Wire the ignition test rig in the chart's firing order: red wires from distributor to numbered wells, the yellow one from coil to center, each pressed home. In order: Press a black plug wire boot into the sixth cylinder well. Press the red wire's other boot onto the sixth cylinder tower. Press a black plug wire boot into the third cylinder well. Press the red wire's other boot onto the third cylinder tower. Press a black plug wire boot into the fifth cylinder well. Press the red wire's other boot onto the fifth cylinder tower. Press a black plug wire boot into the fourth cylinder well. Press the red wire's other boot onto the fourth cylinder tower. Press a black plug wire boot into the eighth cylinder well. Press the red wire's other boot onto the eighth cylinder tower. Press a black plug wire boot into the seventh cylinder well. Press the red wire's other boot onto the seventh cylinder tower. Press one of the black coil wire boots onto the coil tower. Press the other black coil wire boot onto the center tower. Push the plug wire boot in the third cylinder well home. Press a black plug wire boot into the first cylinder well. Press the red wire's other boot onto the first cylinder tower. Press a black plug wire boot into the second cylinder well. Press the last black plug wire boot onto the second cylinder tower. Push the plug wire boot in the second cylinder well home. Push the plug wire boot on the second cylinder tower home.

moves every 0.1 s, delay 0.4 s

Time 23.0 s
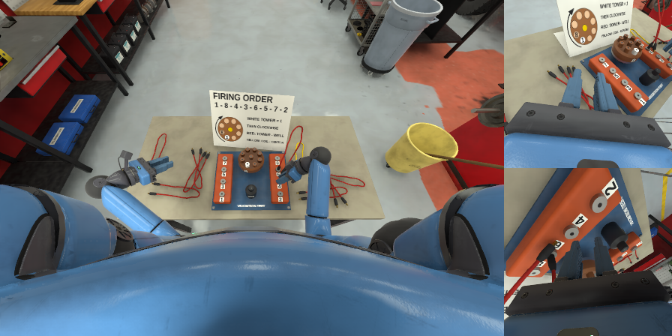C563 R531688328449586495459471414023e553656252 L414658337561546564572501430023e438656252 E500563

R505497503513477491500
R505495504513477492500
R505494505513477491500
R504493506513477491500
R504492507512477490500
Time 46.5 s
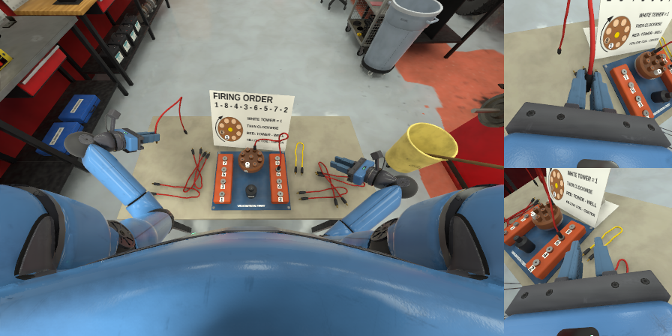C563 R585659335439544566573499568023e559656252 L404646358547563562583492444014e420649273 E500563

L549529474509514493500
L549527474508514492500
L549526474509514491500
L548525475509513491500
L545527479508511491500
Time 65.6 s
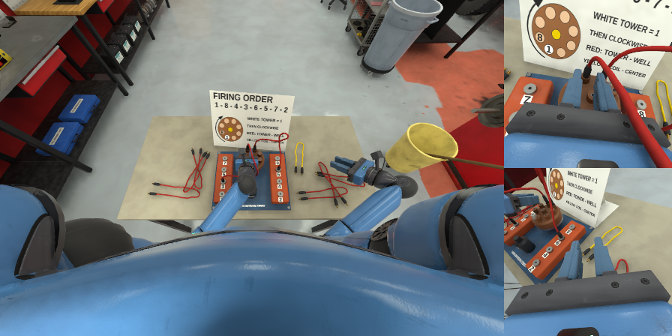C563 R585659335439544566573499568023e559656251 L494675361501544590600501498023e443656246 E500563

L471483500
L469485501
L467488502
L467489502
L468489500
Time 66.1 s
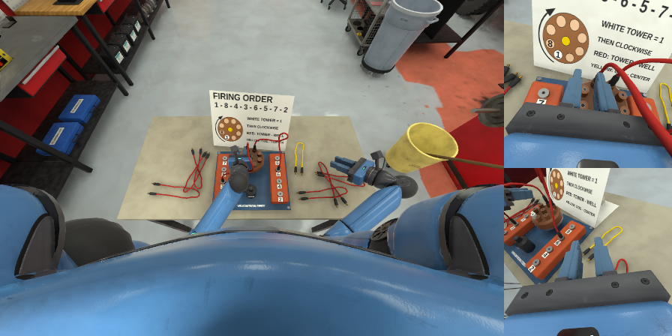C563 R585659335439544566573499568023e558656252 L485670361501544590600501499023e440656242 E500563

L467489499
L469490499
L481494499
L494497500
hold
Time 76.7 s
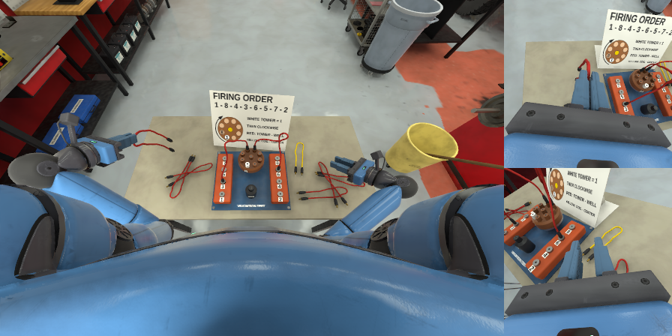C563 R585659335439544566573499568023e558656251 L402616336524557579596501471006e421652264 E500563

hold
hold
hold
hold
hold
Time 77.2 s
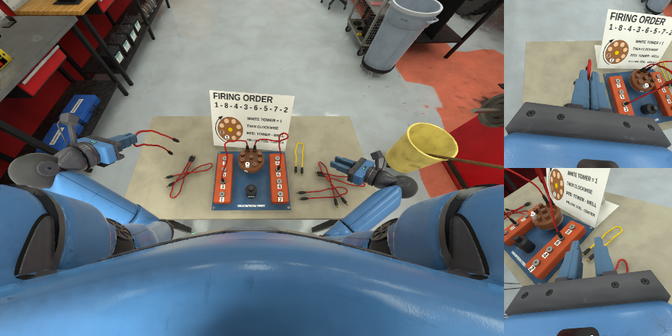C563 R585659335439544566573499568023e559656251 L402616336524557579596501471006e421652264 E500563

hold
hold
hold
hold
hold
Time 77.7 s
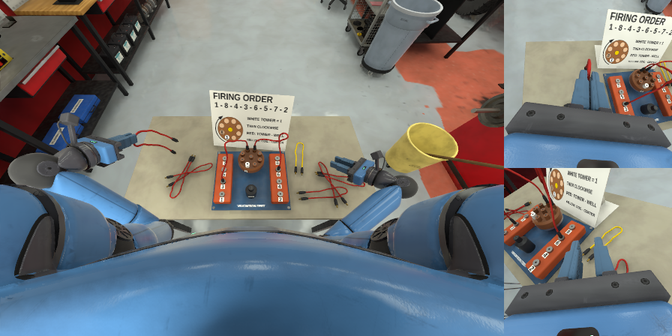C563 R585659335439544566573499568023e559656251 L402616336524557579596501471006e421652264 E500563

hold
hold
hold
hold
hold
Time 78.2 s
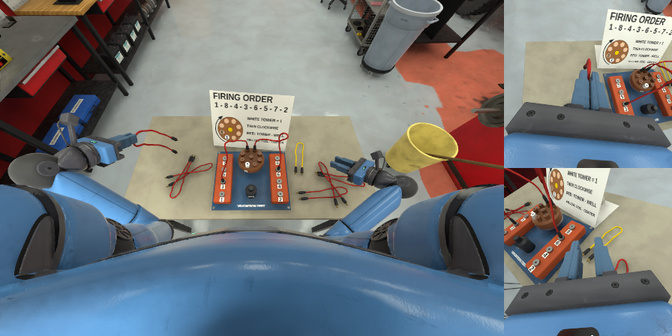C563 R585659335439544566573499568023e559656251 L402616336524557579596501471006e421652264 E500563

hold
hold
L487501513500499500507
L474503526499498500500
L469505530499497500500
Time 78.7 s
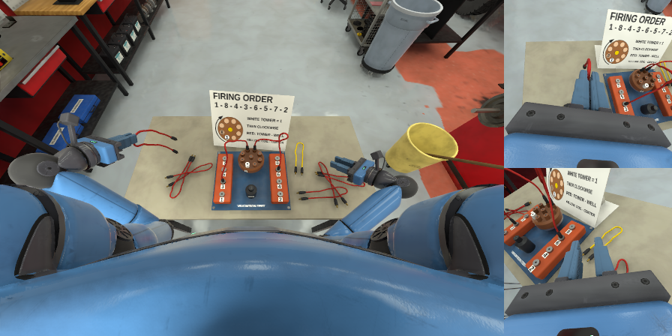C563 R585659335439544566573499568023e559656251 L402616336524557579596501471006e421652264 E500563

L468507531499497501500
L469510533500497501500
L471512534500497501500
L472516534499497501500
L472521534498497501500
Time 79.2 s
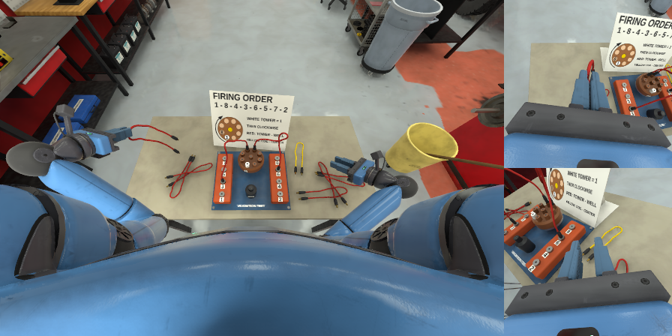C563 R585659335439544566573499568023e558656252 L393617345522558578596500473006e416649270 E500563

L473527534497498501500
L473532532496499501500
L476534525495499502500
L480533516495500502500
L485531501495501502500
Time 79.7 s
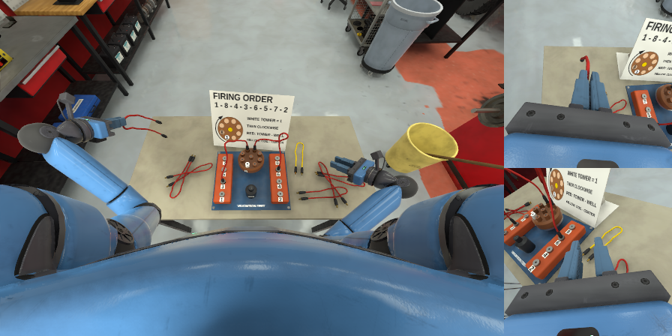C563 R585659335439544566573499568023e558656252 L377626364518560578597500477006e410644278 E500563

L489528486496502502500
L493526471496503501500
L496522460495503501500
L499520454495503501500
L500520451495504501500
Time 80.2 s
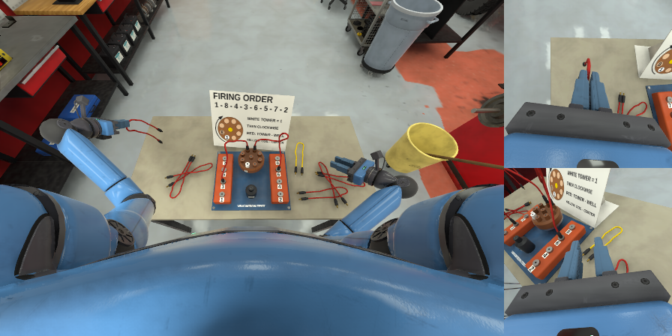C563 R585659335439544566573499568023e559656251 L365644375517568571597501476006e407640282 E500563

L500521453495504501500
L500524457496503501500
L499527462496503502500
L499530466495503502500
L499532470495503501500
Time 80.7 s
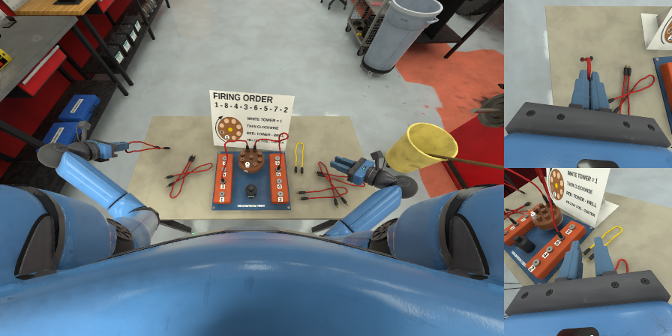C563 R585659335439544566573499568023e559656252 L363657354519574564596501471006e410646272 E500563

L500535473495503501500
L499538475495502502500
L498539476495501502500
L499540478495501502500
L500541480495501502500
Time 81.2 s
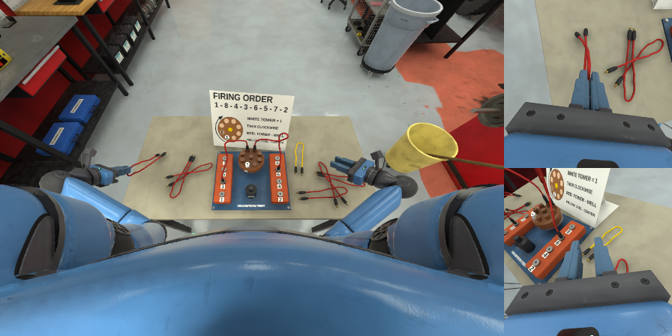C563 R585659335439544566573499568023e558656252 L362672333521579557594501465006e417651262 E500563

L501542481495501502500
L501540483496501502500
L501525490
L500507497499500501500
L500500500
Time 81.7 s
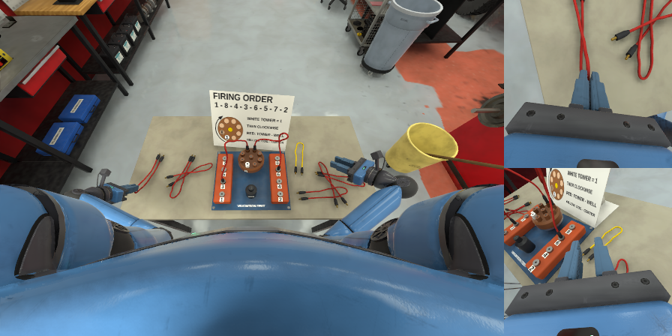C563 R585659335439544566573499568023e559656251 L362695320520585549592500462006e422653258 E500563

hold
hold
L499499500500500500536
hold
L500500499
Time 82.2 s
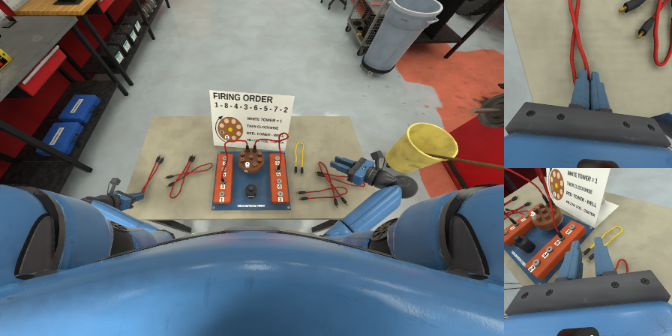C563 R585659335439544566573499568023e559656251 L362706316519587545592501461007e424654256 E500563

hold
hold
hold
L500497499
L497485493
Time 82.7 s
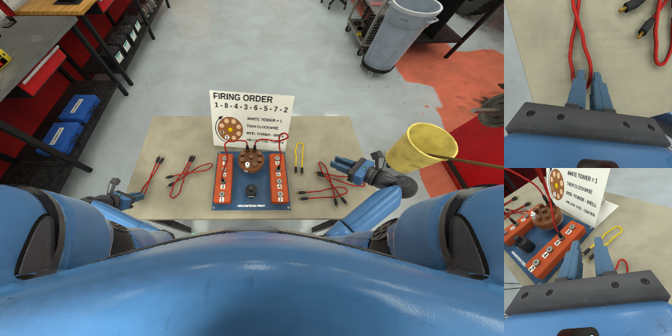C563 R585659335439544566573499568023e559656251 L362706316519587545592501461021e424654256 E500563

L495472488
L496465489
L500464495502499499500
L505464506504498498500
L508467513505498497500
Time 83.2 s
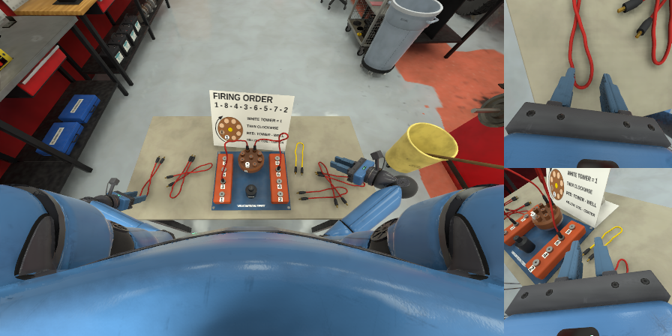C563 R585659335439544566573499568023e559656251 L362703314519587545592501461043e424654256 E500563

L506480510
L503494504501499499500
hold
hold
L501488500498504503481
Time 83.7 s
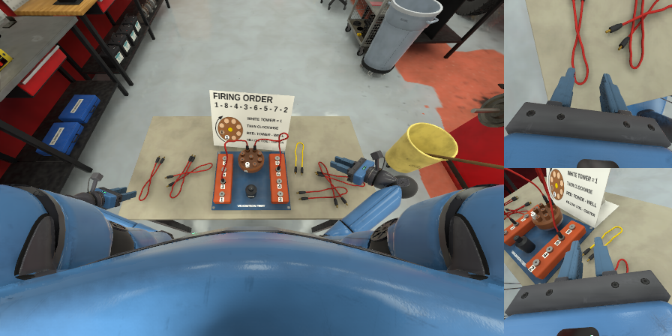C563 R585659335439544566573499568023e559656252 L363684314519584550593501463043e423654256 E500563

L505479503495508506500
L512494511491512509500
L518515519488517512500
L522522522487519514500
L523521522487520514500
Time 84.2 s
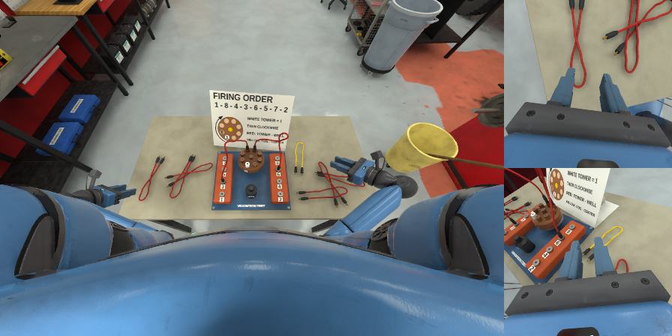C563 R585659335439544566573498568023e559656252 L364680315519585549592501462043e423654256 E500563

L522517522487520514500
L521513523487520514500
L521512524488520514500
L521513523488520514500
L522510523487520514500
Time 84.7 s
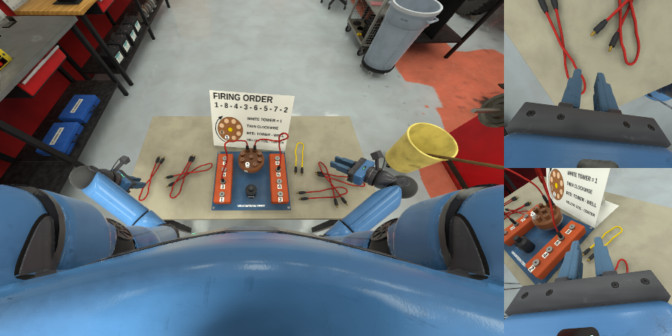C563 R585659335439544566573499568023e559656251 L374686324510596525574509434024e426654261 E500563

L522507523488519514500
L516512518490515511500
L509518511493511508500
L504512505497506504500
hold
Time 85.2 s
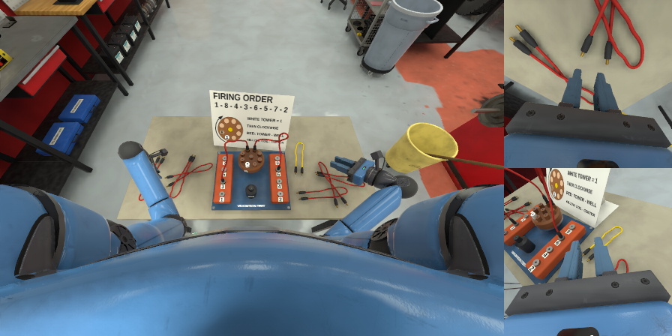C563 R585659335439544566573498568023e559656251 L386693337487599500541505409024e431653270 E500563

hold
hold
L503514501500502501500
L505527501500503502500
L502524499500502502500
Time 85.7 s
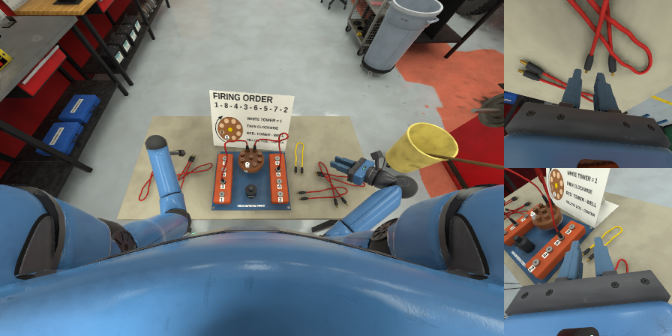C563 R585659335439544566573499568023e558656251 L391699343474596493524499403024e434652273 E500563

L499515498
L498511499
L498509499
L498507499
L498504500
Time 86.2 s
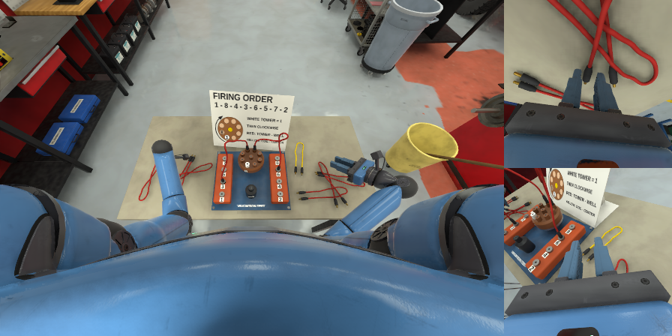C563 R585659335439544566573499568023e558656251 L392707343471596493521499402024e435653272 E500563

L499502500
hold
hold
L500499500500500500477
hold
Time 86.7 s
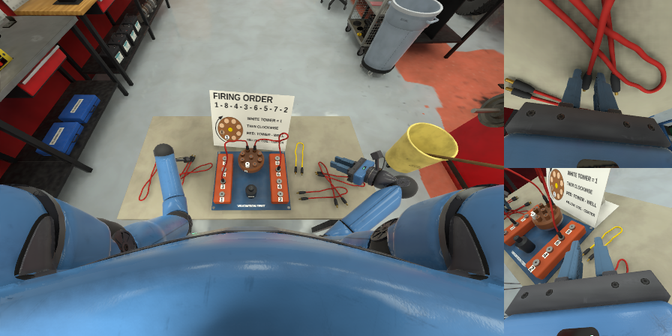C563 R585659335439544566573499568023e559656251 L391711343471596493521500402024e435653272 E500563

hold
L500500500
hold
hold
L500498500
L500487500
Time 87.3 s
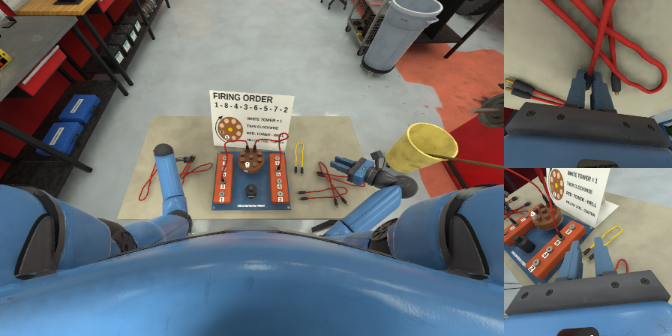C563 R585659335439544566573499568023e559656251 L391711343471596493521500402014e435653272 E500563

L500473499
L500459499
L500453499
L500469500
L500490500
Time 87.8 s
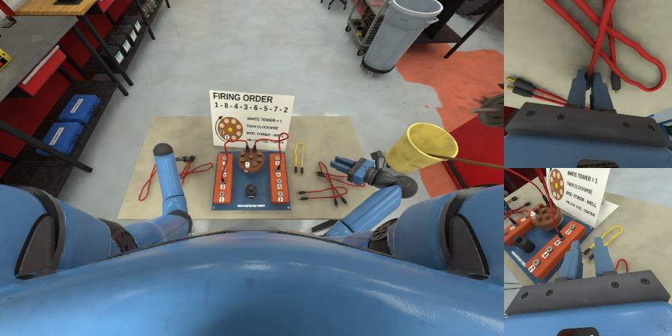C563 R585659335439544566573499568023e559656251 L391709343471596494521500402014e435653271 E500563

hold
hold
hold
hold
hold
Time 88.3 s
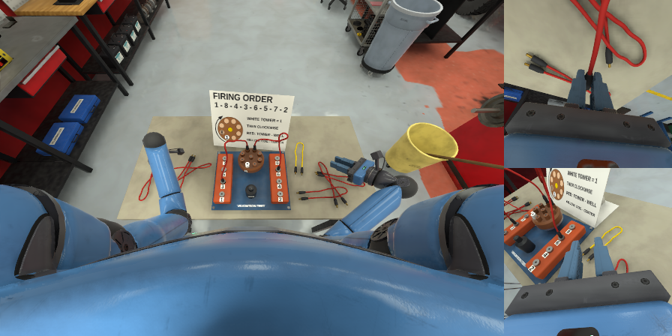C563 R585659335439544566573499568023e558656252 L391693342471596494521500402014e434652273 E500563

L508494501503499492500
L517491501507497484500
L524497502510496480500
L527503503510496477500
L527503504510496475500
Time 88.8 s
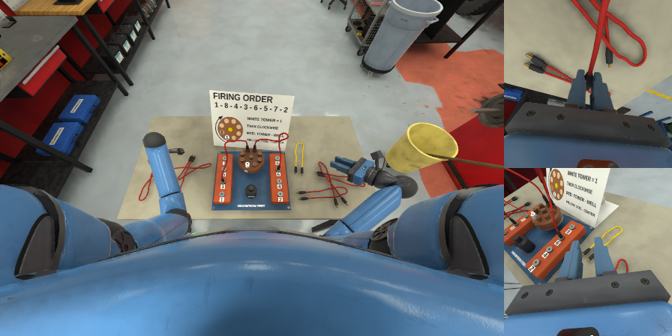C563 R585659335439544566573499568023e558656251 L391692342473596494521500402014e434652273 E500563

L526499504511495475500
L526495504511495475500
L526493504510496475500
L532494504510495475500
L539495504511494476500
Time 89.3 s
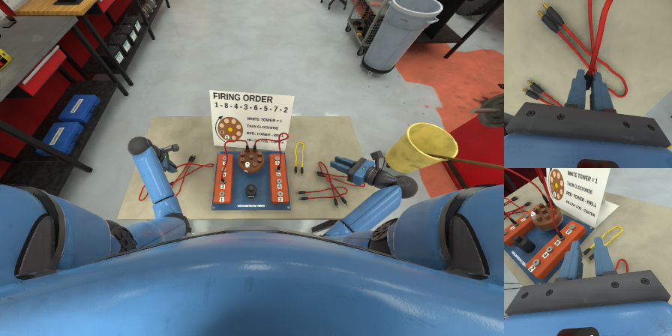C563 R585659335439544566573499568023e559656252 L405691344514598511530507405014e432653270 E500563

L547497502511495478500
L553499501510495479500
L555497499510495479500
L554494497510495479500
L553493497509496479500
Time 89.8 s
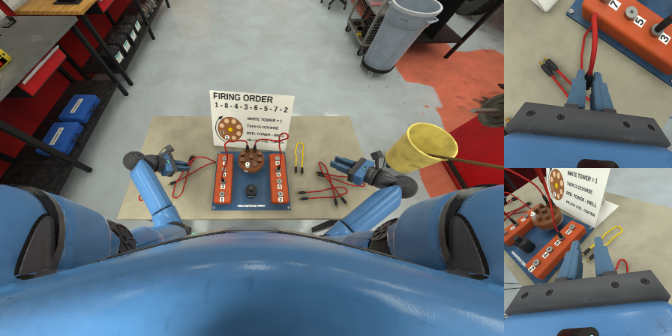C563 R585659335439544566573499568023e559656251 L423688346553578533543508410014e434655262 E500563

L551494499508496481500
L542500503506496486500
L532505506503498492500
L517505504
L505502501501500499500
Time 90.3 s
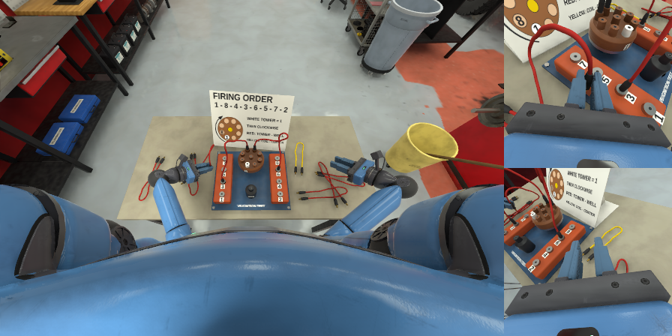C563 R585659335439544566573499568023e558656252 L452686345574546549553504415014e444656247 E500563

hold
hold
hold
hold
hold
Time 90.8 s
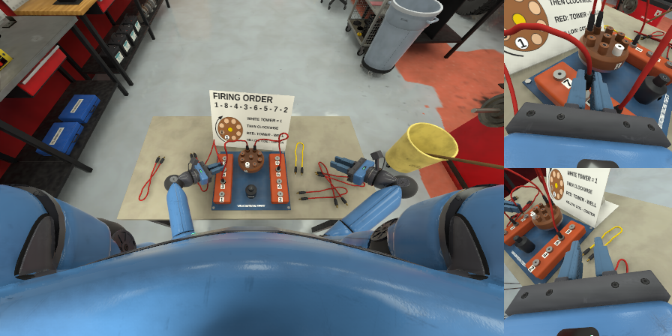C563 R585659335439544566573499568023e558656251 L463687347577535553556501417014e446656242 E500563

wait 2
L501506501
L502511501
L499508501
L496503501
L499501499
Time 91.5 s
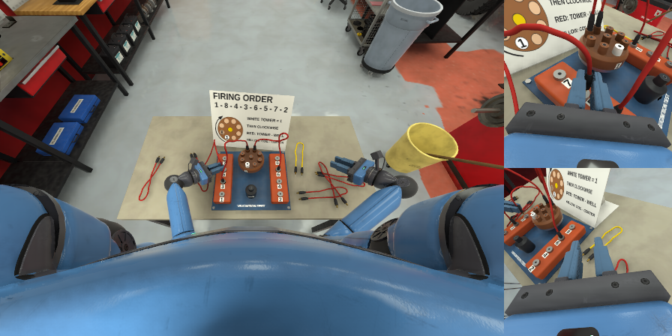C563 R585659335439544566573499568023e558656251 L463687347577535553556501417014e446656242 E500563

L502501497
L503502499
L503503502
L501506501
L500508499
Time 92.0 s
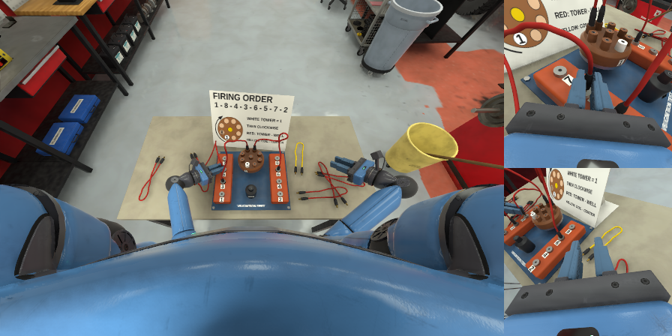C563 R585659335439544566573499568023e558656251 L463690347577535553556501417014e446656243 E500563

L499511499
L499512499499500501500
hold
L500507499
hold
